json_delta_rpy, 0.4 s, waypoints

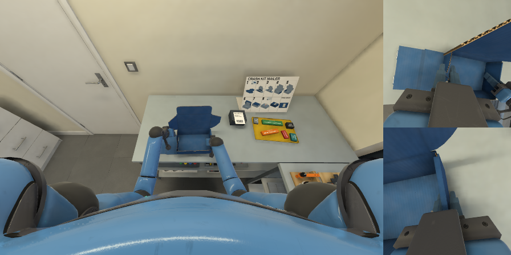R 525 -143 28, 49 1 -87, 2 -100 -1, 17. L 531 133 129, 47 -24 -85, 1 -96 27, 13. Base. Head 0 58. Camera 94 1 907, 53 0 -85, 0 -100 0

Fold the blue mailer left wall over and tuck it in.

{"right": {"position": {"x": 1.3, "y": -1.6, "z": -11.7}, "rotation": {"roll": 0.0, "pitch": -1.2, "yaw": 0.0}}, "left": {"position": {"x": 21.9, "y": 2.1, "z": 3.0}, "rotation": {"roll": 7.7, "pitch": -9.6, "yaw": 2.2}, "grip": 0.07}, "base": {"forward": 0.0, "left": -0.1, "turn_left": 0.0}}
